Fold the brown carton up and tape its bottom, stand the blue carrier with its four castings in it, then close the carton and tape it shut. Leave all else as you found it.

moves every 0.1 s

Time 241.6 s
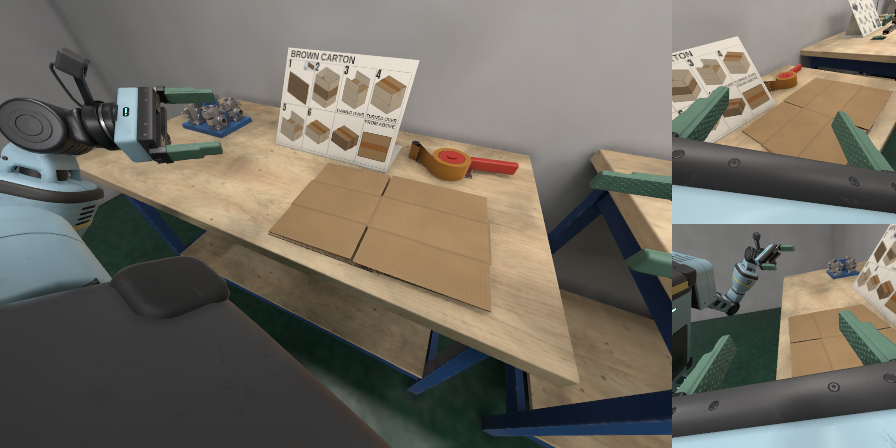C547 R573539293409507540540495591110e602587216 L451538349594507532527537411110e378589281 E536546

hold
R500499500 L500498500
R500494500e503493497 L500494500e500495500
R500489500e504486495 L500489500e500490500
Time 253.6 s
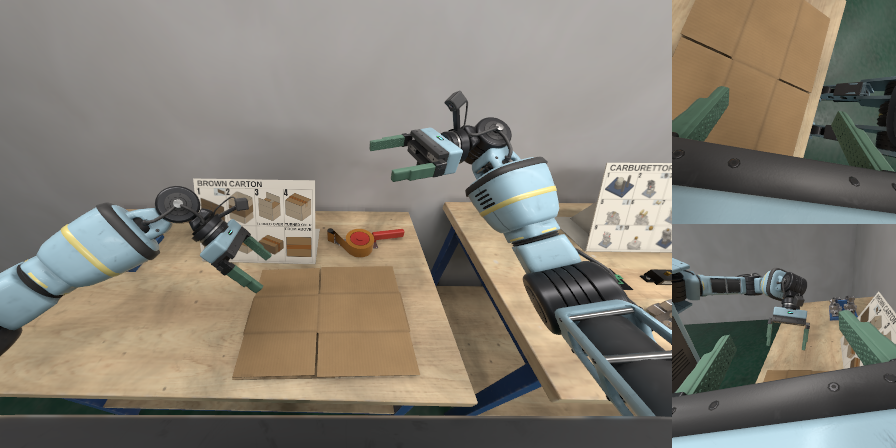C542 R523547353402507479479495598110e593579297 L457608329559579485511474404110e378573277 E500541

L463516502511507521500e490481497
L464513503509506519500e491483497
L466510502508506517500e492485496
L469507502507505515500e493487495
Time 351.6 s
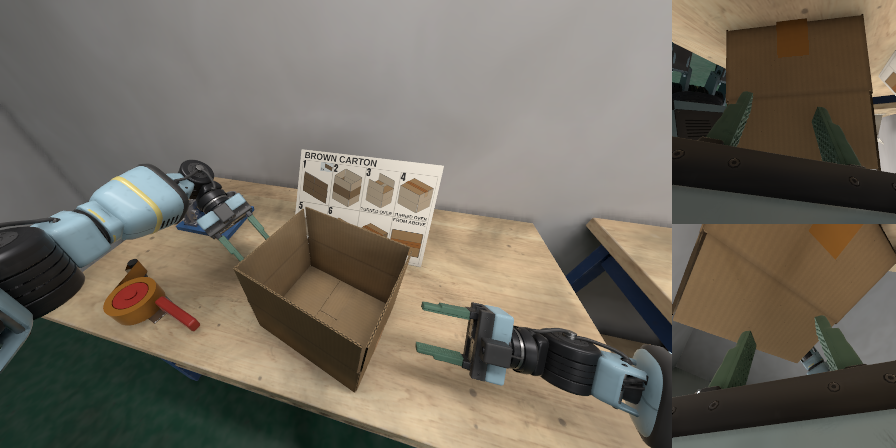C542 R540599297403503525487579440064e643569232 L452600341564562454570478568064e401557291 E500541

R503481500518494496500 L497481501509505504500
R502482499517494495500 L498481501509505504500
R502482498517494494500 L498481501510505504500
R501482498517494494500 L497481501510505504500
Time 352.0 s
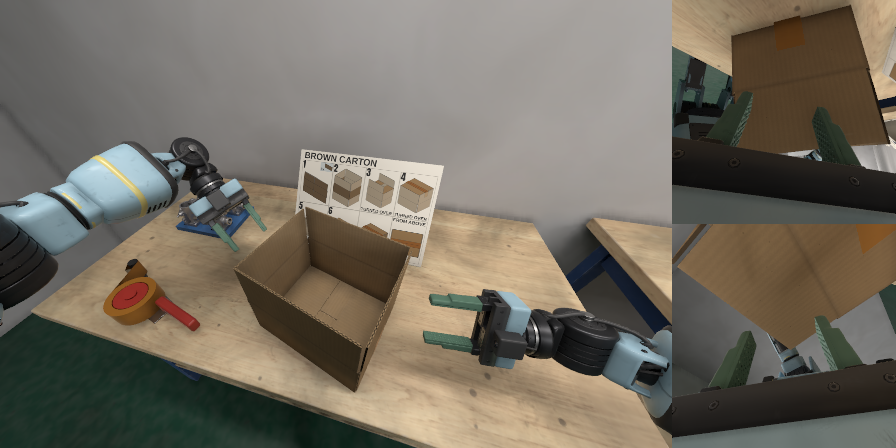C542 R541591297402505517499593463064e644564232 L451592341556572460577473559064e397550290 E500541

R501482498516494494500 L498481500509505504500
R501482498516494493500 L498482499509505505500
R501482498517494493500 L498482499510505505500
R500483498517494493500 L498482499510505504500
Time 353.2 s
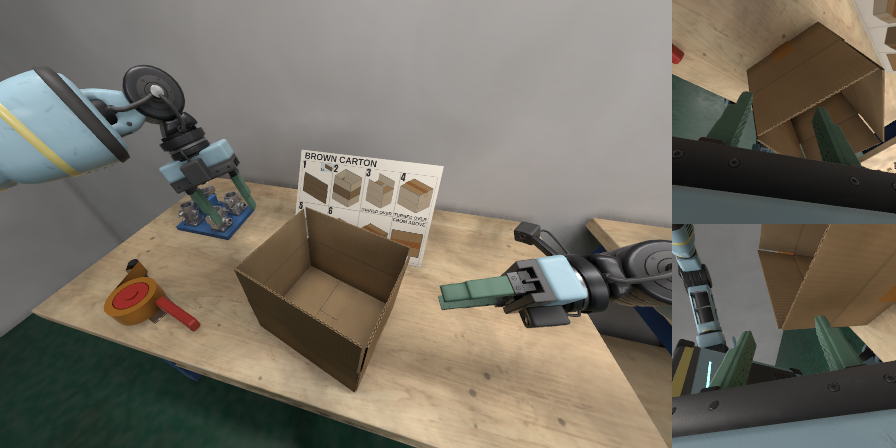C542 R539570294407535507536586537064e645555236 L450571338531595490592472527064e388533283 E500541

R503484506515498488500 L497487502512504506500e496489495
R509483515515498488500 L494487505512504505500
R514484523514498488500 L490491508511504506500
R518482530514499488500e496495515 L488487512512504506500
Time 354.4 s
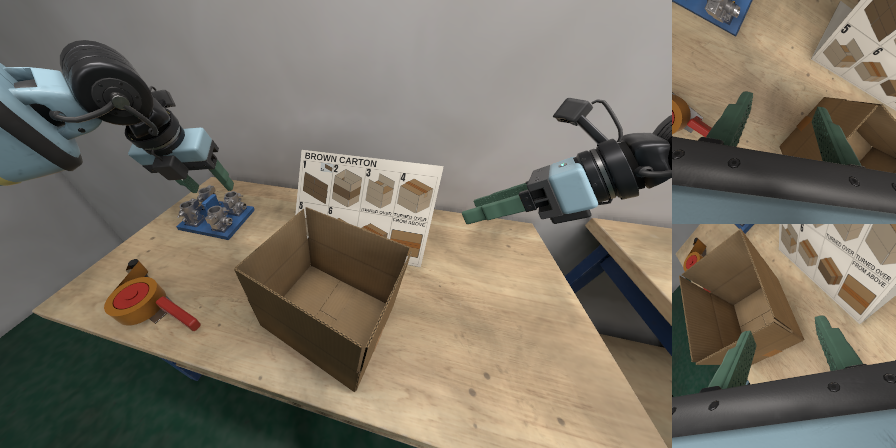C542 R559556326440569541568517572064e640551253 L436564350506591542600494500064e380529275 E500541

R516499526512503487500 L489508510512503506500
R509499516508502492500 L494505506508502503500
L498501502503500501500
L500500500
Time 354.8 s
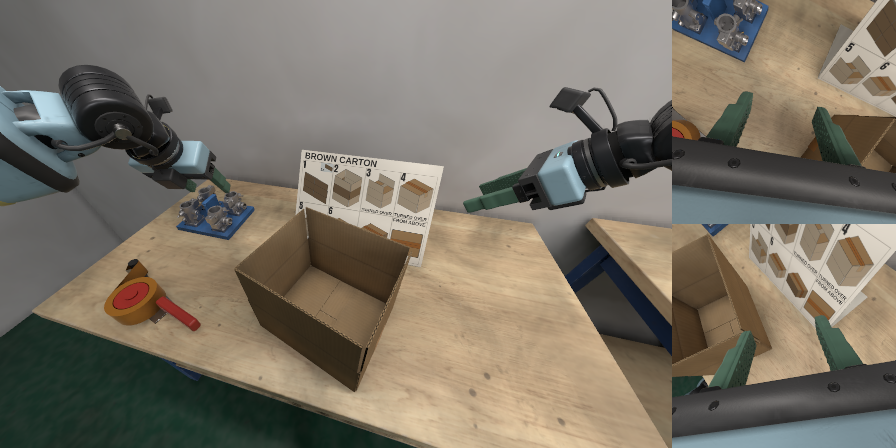C542 R564555333450571550571500571064e639551255 L432566353502585552600500497064e377531272 E500541

hold
R500500500
hold
B501502499
B505507494
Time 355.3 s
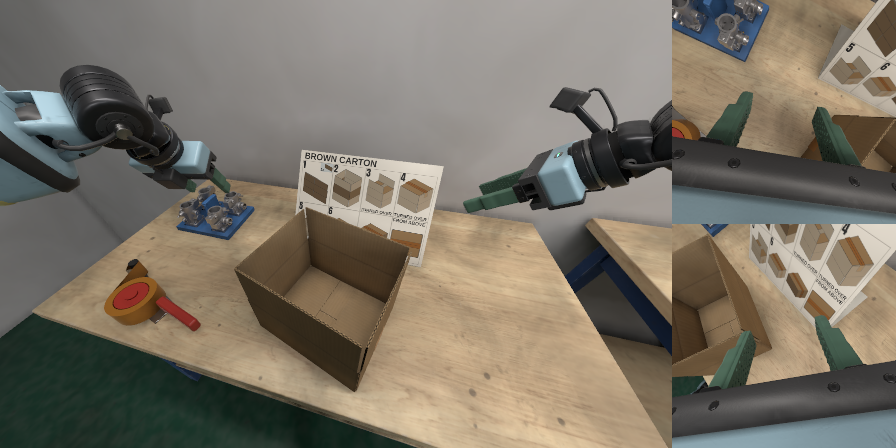C542 R564555333450570550571500571064e639551255 L432566353502585552600500497064e377531273 E500541

B511513488
B517520483
B521526479
B524530475
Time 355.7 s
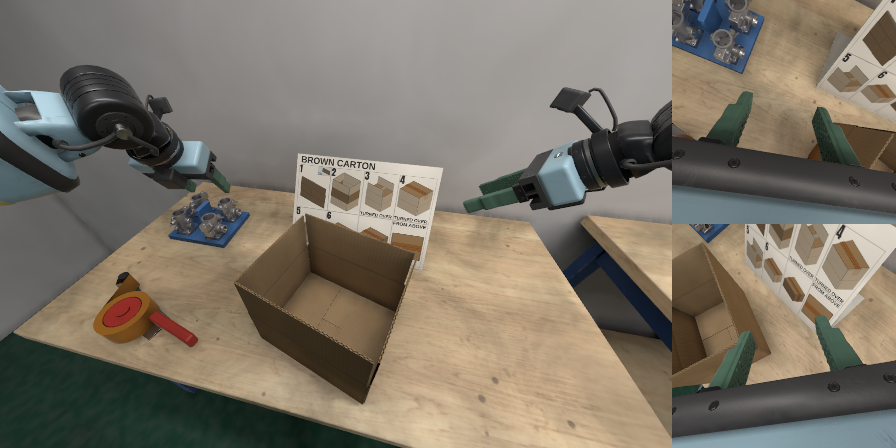C542 R564555333450570550571500571064e639551255 L432566353502585552600500497064e377531272 E500541

B526531473
B527532472
B527531473
B524529475
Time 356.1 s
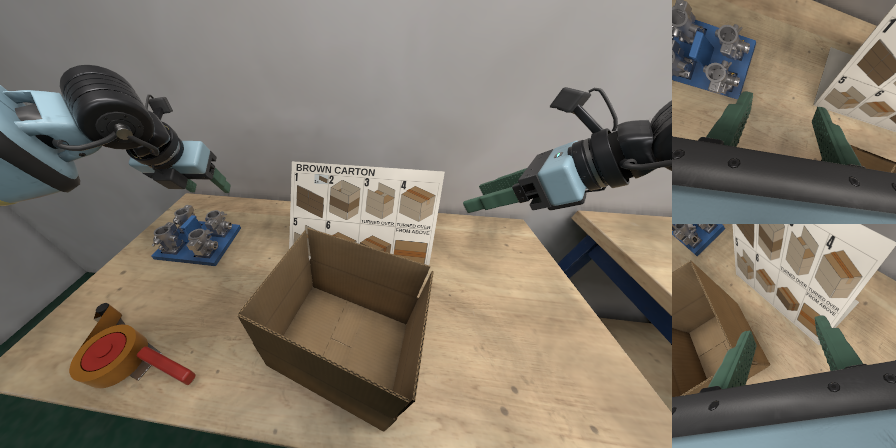C542 R564555333450570550571500571064e639551255 L433566353502585552600500497064e377531272 E500541

B520525478
B516520483
B511513489
B505506495
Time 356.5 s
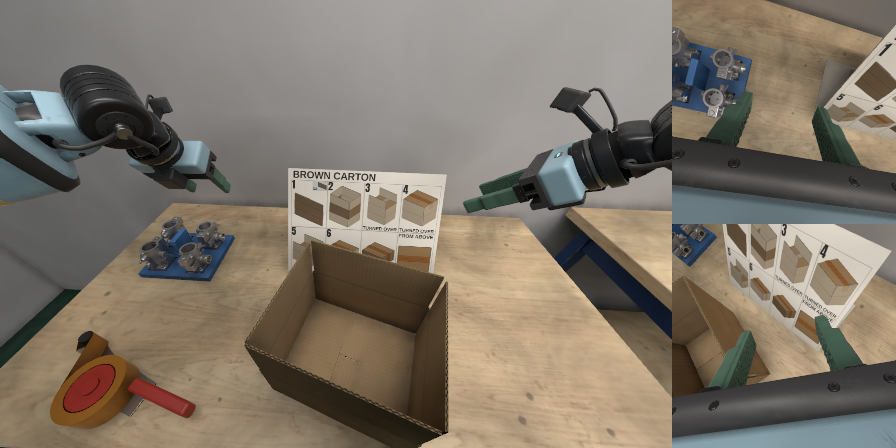C542 R564555333450571550571500571064e639551255 L433566353502586552600499497064e378531272 E500541

hold
hold
hold
hold
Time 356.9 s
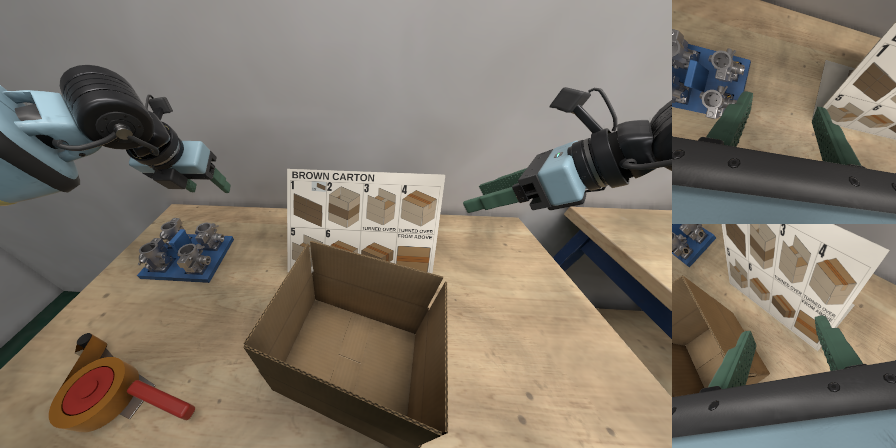C542 R564555333450570550571500571064e639551255 L432566353502585552600500497064e377531273 E500541

hold
hold
hold
L481508507497501500471
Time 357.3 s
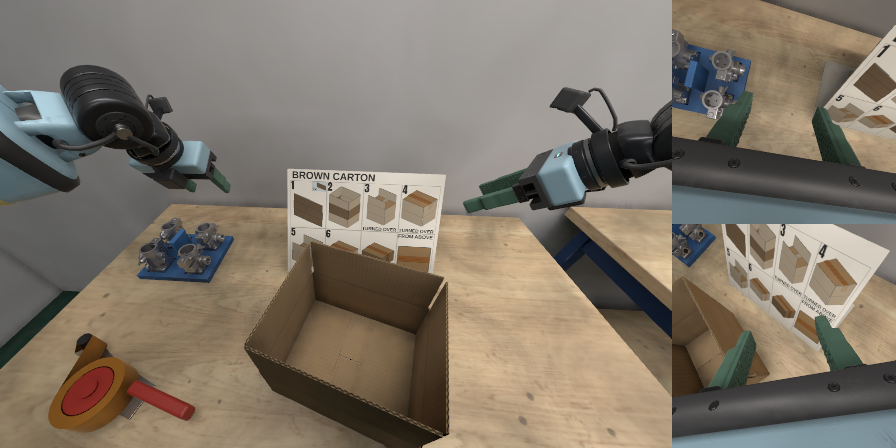C542 R564555333450570550571500571064e639551255 L432566353502585552600500497064e377531273 E500541

L461517514494501501500
L452521517493501501500
L453519517494501501500
L455518516494501500500
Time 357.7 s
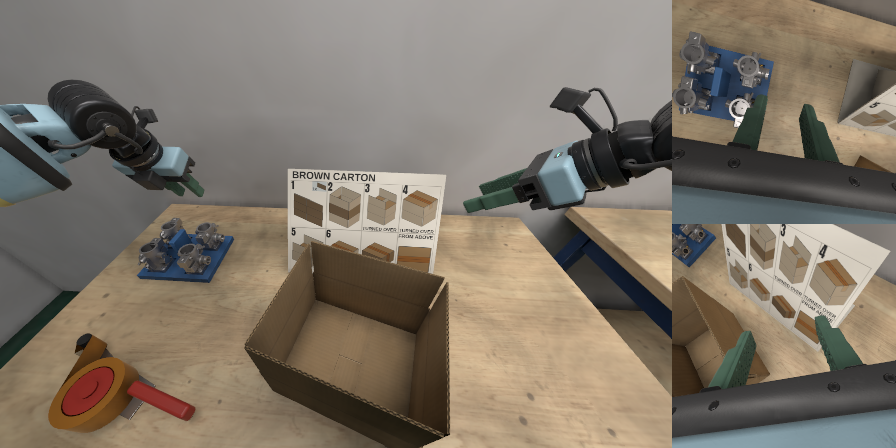C542 R564555333450571550571500571064e639551255 L414574360502590544600500495035e375535271 E500541

L455518516495501500500
L455521516496501501500e502504503
L457524516496501501500e505507507
L459527515497501501500e506511509
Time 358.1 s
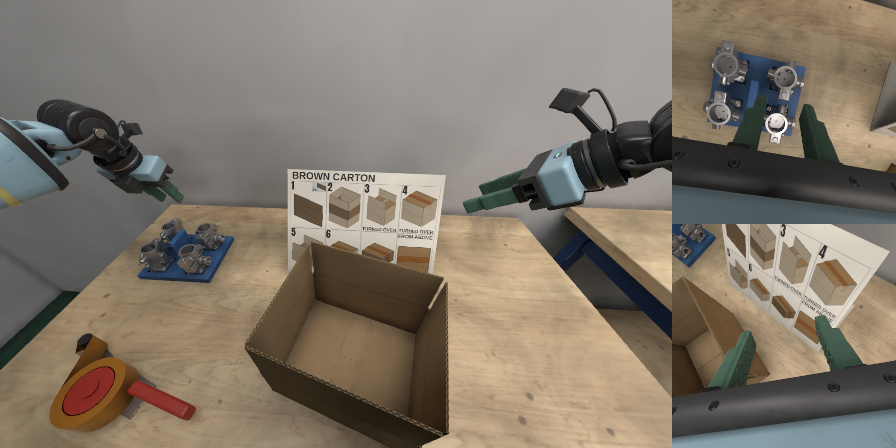C542 R564555333450570550571500571064e639551255 L395583367503593537600500493035e376538273 E500541

L464530513497501501500e508512510
L478517508
L493506503
hold
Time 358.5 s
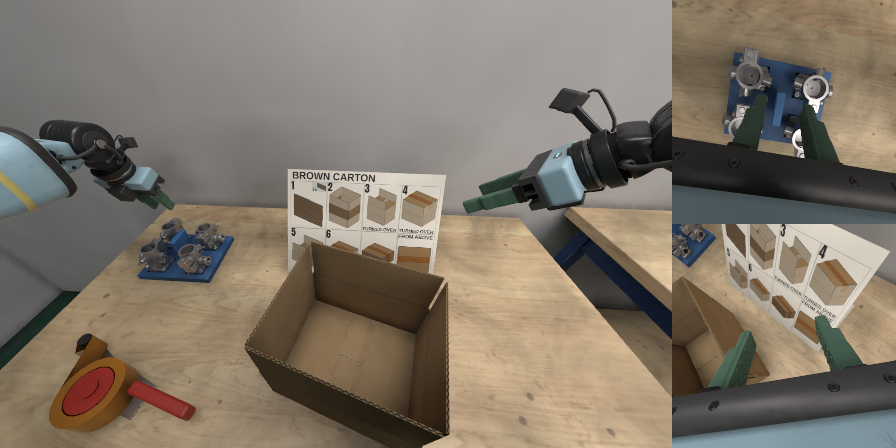C542 R564555333450570550571500571064e639551255 L384591370503594534600500492035e378542275 E500541

hold
hold
hold
L501520497500499500500
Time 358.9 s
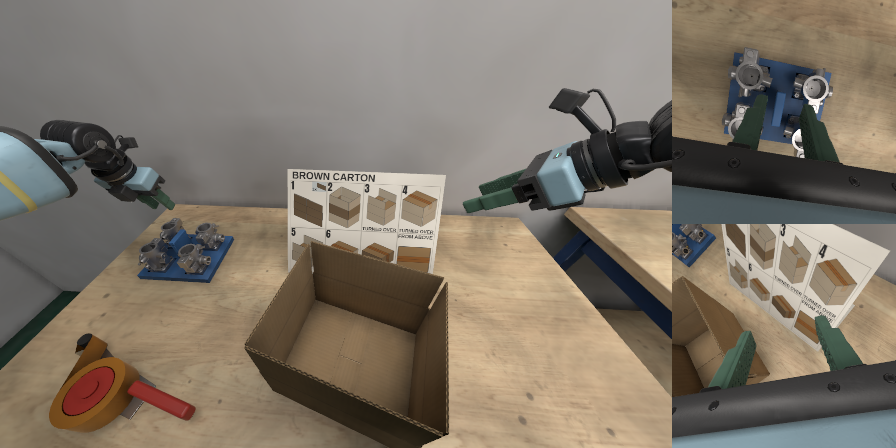C542 R564555333450570550571500571064e639551255 L385592371502594535600500493035e378542275 E500541

L501540494
L500547494
L501541496500499499500
L501536498
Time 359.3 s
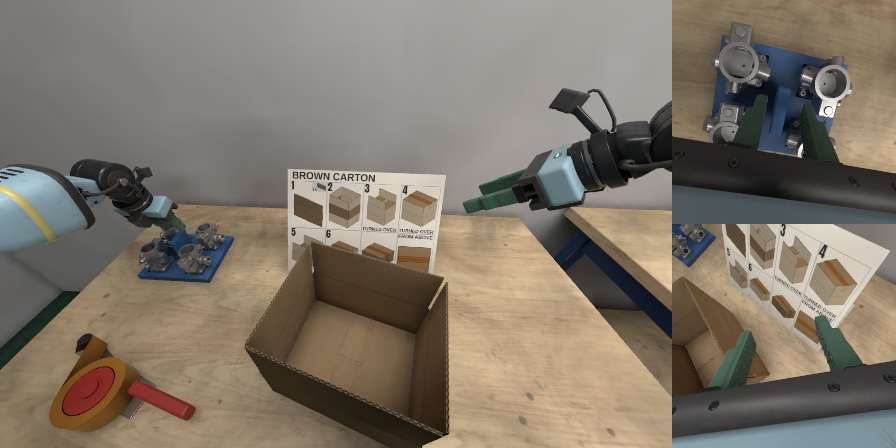C542 R564555333450570550571500571064e639551255 L385611368502594534600500494035e377549274 E500541

L500532499
L500528500
L500524500
L500518500
